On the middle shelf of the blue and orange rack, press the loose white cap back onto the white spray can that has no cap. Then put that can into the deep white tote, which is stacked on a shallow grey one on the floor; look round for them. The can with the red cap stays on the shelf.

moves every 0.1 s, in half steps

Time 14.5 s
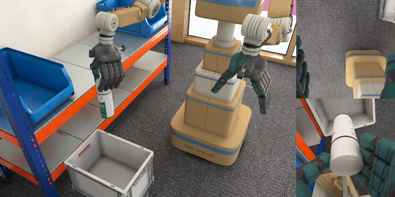C538 R446675498485596477570494429053t500460679i543539683m514539683r486539683l457538683e499618586 L582661452500600500413500549156t500597680i543407683m514407683r486407683l457407683e630623514

R518490467
R508492487
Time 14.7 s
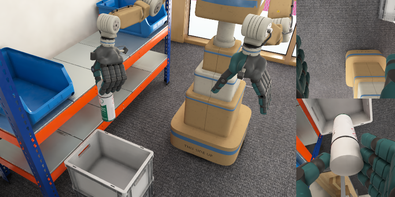C538 R448675493485596477570494429053t500460679i543539683m514539683r486539683l457538683e501614582 L582661452500600500413500549156t500597680i543407683m514407683r486407683l457407683e630623514

R504492501
hold
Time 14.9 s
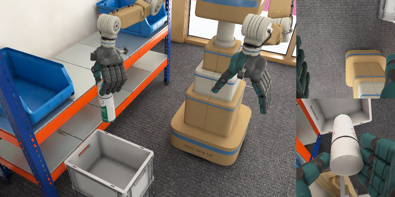C538 R448675492485596477570494429053t500460679i543539683m514539683r486539683l457538683e501613581 L582661452500600500413500549156t500597680i543407683m514407683r486407683l457407683e630623514

hold
R503494507500500500500 L502496502
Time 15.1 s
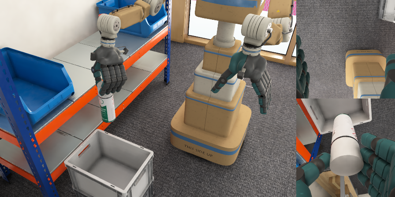C538 R448675492484596476570494429053t500460679i543539683m514539683r486539683l457538683e501613581 L582661452500600500413500549156t500597680i543407683m514407683r486407683l457407683e630623514

R505498507 L502500502
R505502505e503484482 L502508502e491498496
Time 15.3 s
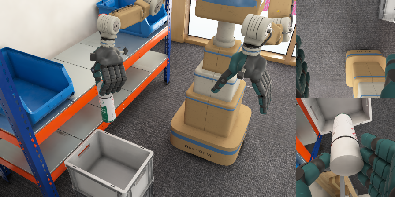C538 R448675492485596477570494429053t500460679i543539683m514539683r486539683l457538683e501613581 L582661452500600500413500549156t500597680i543407683m514407683r486407683l457407683e630623514

R505510505e503496482 L503516505e493510495
R505520505e501506484 L504522503e493518495
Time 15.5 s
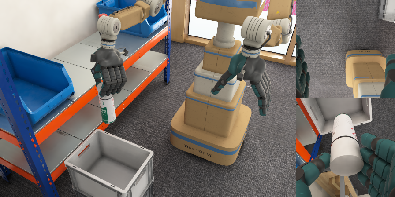C538 R448677492485596477570494429053t500460679i543539683m514539683r486539683l457538683e501615581 L582663452500600500413500549156t500597680i543407683m514407683r486407683l457407683e630625514

R505524505e501514486 L502528500e491522492
R505530507e501520486 L500536500e491528494
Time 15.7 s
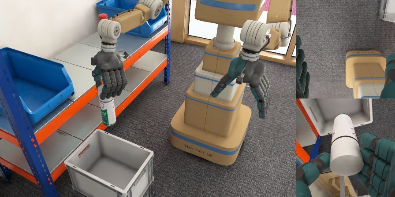C538 R448681492485596477570494429053t500460679i543539683m514539683r486539683l457538683e501619581 L582667451500600500413500549156t500597680i543407683m514407683r486407683l457407683e630629513

R505538507e501522486 L502546502e491532496
R505540507e501520484 L503550505502500500500e492534497
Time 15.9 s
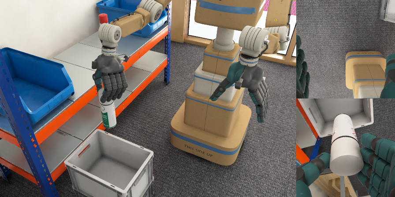C538 R448684492485596477570494429053t500460679i543539683m514539683r486539683l457538683e501624581 L582671451500600500413500549156t500597680i543407683m514407683r486407683l457407683e630633513

R505534505e501520484 L503546505e491530494
R505528505e501522486 L504542503e491530494
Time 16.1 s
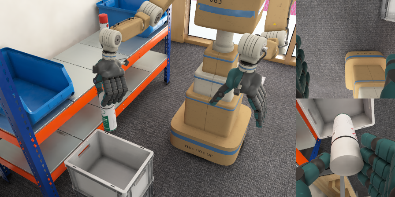C538 R448691492485596477570494429053t500460679i543539683m514539683r486539683l457538683e500628581 L582678452500600501413500549156t500597680i543407683m514407683r486407683l457407683e630638513

R505526507500500500500e499522486 L504538503500500498500e489528494
R503530507e499522486 L504542503e489530494
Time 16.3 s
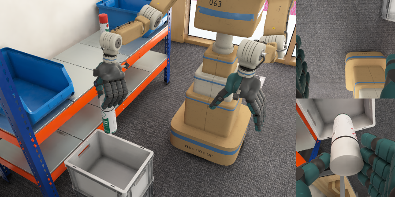C538 R448694492485596477570494429053t500460679i543539683m514539683r486539683l457538683e500633581 L582683452501600501413500549156t500597680i543407683m514407683r486407683l457407683e630643513

R503532505e499524486 L501546504502500500500e491532494
R503530505e501526486 L501546504502500500500e491532494
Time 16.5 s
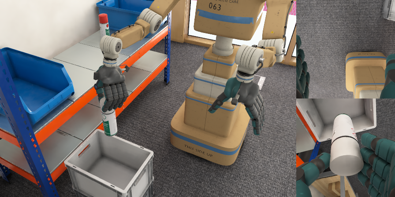C538 R448699492485596477570494429053t500460679i543539683m514539683r486539683l457538683e500638581 L582688452501600502413500549156t500597680i543407683m514407683r486407683l457407683e630647513

R505530505e501526486 L504542503e491532492
R505530505e499526486 L504542503502500498500e491532492
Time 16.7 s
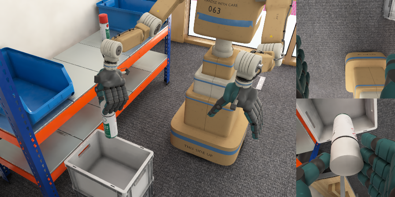C538 R448702492485596477570494429053t500460679i543539683m514539683r486539683l457538683e500643581 L582692452501600503413500549156t500597680i543407683m514407683r486407683l457407683e630652513

R505532505e499530486 L503550505e489534494
R503534505e499530486 L503552505502500498500e491536494
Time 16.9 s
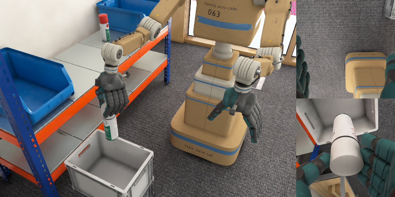C538 R448707493485596477570494429053t500460679i543539683m514539683r486539683l457538683e499648581 L583699452502600504413500549156t500597680i543407683m514407683r486407683l457407683e630657513

R502532502e499528486 L503550505e491536494
R504530503e499528486 L504548503502500500500e491536492
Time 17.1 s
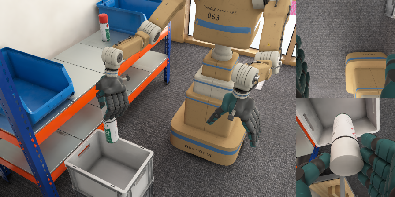C538 R448712492485596477570494429053t500460679i543539683m514539683r486539683l457538683e499653581 L583705452503600504413500549156t500597680i543407683m514407683r486407683l457407683e630662513

R503530505e498532487 L503550505502500498500e491536492
R503532505e498532487 L503550505502500498500e489536494
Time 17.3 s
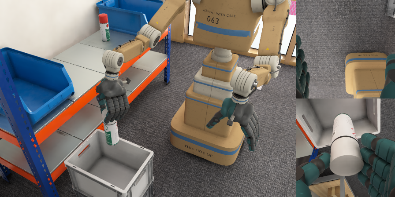C538 R448715492485596477570494429053t500460679i543539683m514539683r486539683l457538683e499659582 L583710452503600505413500549156t500597680i543407683m514407683r486407683l457407683e630667513

R503532505e499530486 L501550504502500498500e491536494
R504532503e499532486 L503552505e491536492
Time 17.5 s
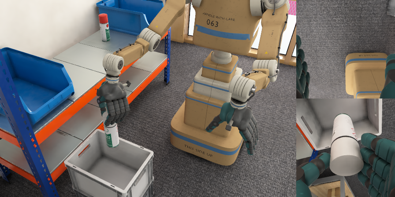C538 R448720493485596477570494429053t500460679i543539683m514539683r486539683l457538683e498664582 L583717453504600506413500549156t500597680i543407683m514407683r486407683l457407683e629672513

R504532503e498532487 L503552505502500498500e491538492
R504532503e496534487 L505552505504500499500e491538492
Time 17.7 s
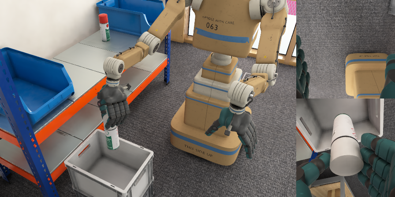C538 R448725493485596477570494429053t500460679i543539683m514539683r486539683l457538683e498669582 L583723453504600507413500549156t500597680i543407683m514407683r486407683l457407683e629677512

R503530505502500500500e496536487 L503550505e491540492
R503534505e496538487 L505556505502500498500e493544495
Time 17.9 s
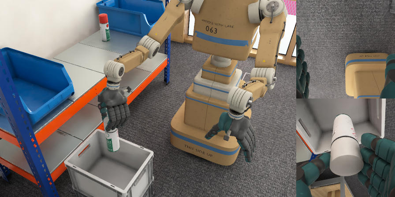C538 R448729493485596478570494429053t500460679i543539683m514539683r486539683l457538683e497675582 L583729453505600509413500549156t500597680i543407683m514407683r486407683l457407683e629683512

R504536503e496540489 L505562507504500499500e491544494
R502536502e496540489 L505562507504500499500e491544494
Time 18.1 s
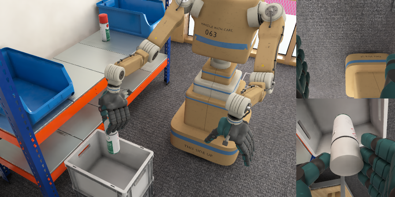C538 R448734493485596478570495429053t500460679i543539683m514539683r486539683l457538683e497681582 L584737454506599510413500549156t500597680i543407683m514407683r486407683l457407683e629689512

R502534502e496540489 L505558507502500498500e491544494
R502534502e496542489 L505562507502500498500e491544494
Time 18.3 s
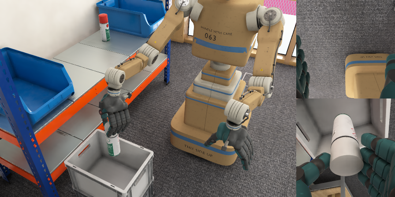C538 R448738493485596478570495429053t500460679i543539683m514539683r486539683l457538683e496686582 L584744454506599511413500549156t500597680i543407683m514407683r486407683l457407683e629695512

R504534503e496542491 L503562507504500499500e489542494
R502534502e496542491 L505560507505500497500e489542494
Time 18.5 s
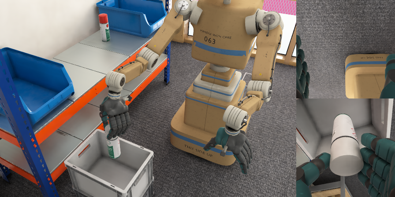C538 R448742493485596478570495429053t500460679i543539683m514539683r486539683l457538683e495692582 L584749455507599513413500549156t500597680i543407683m514407683r486407683l457407683e629700512

R502534502e494542491 L504562509505500497500e491544494
R502532502e494544491 L504564509504500499500e493548495
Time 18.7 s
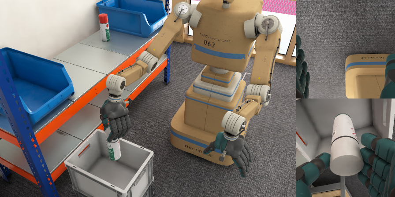C538 R448747493485596478570495429053t500460679i543539683m514539683r486539683l457538683e495698582 L585758456508599515413500549156t500597680i543407683m514407683r486407683l457407683e629706511

R502534502e494546491 L506566509504500499500e493548495
R502532500e494544491 L506564509505500497500e493548495
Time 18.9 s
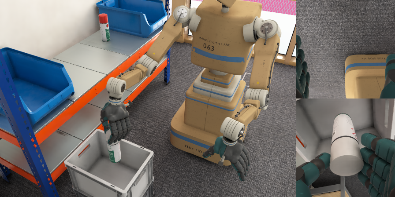C538 R448752493485596478570495429053t500460679i543539683m514539683r486539683l457538683e494704582 L585766457509598517413500549156t500597680i543407683m514407683r486407683l457407683e629713511

R502528500e494544491 L506556509e493548493
R502518500498500500500e492540490 L505542507502500498500e493542493
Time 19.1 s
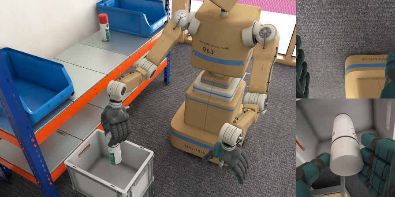C538 R448755493485596478570495429053t500460679i543539683m514539683r486539683l457538683e493710582 L585771457510598518413500550156t500597680i543407683m514407683r486407683l457407683e629719511

R502510502e494526491 L505530505e493526493
R502502502e500510490 L501518504502500500500e491510494
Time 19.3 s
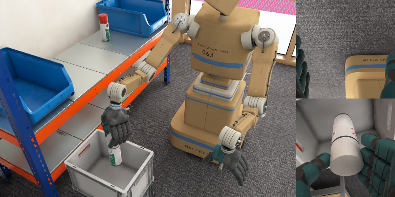C538 R448758493485596477570494429053t500460679i543539683m514539683r486539683l457538683e492714582 L586777458511598519413500550156t500597680i543407683m514407683r486407683l457407683e629723511

R502496500
L502502502
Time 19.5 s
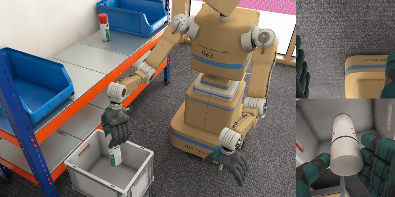C538 R448758493485596477570494429053t500460679i543539683m514539683r486539683l457538683e492715582 L586778458510598519413499550156t500597680i543407683m514407683r486407683l457407683e629724511

hold
hold
